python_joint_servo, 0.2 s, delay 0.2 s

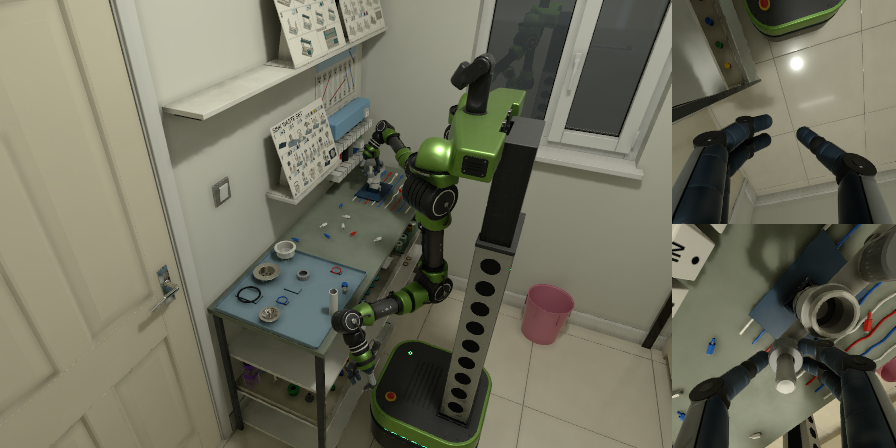R joints 43 43 62 41 -102 99, 588 -590 926, 0 0 -100, -67 -75 0, 31, tips 0 -24 146, 12 23 147, -12 25 147. L joints 58 -17 114 -40 -103 -86, 160 477 765, 0 0 -100, -94 35 0, 26, tips 0 22 146, 12 -21 146, -12 -21 146. Torso joints 607. Base. Camera -169 1314 1980, 37 -74 -56, -89 -45 0
right.servo_j([0.742, 0.746, 1.085, 0.716, -1.778, 1.729])
right.gripper.move(0.031)
right.move_thumb(0.000, -0.024, 0.146)
right.move_index(0.012, 0.023, 0.147)
right.move_middle(-0.012, 0.025, 0.147)
left.servo_j([1.011, -0.289, 1.996, -0.706, -1.804, -1.502])
left.gripper.move(0.026)
left.move_thumb(0.000, 0.022, 0.146)
left.move_index(0.012, -0.021, 0.146)
left.move_middle(-0.012, -0.021, 0.146)
torso.move(0.607)
base.move(0.000, 0.000, 0.000)

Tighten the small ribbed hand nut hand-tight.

right.servo_j([0.711, 0.605, 1.334, 0.490, -1.439, 2.388])
right.gripper.move(0.011)
right.move_thumb(0.000, -0.004, 0.137)
right.move_index(0.012, 0.006, 0.141)
right.move_middle(-0.012, 0.008, 0.141)
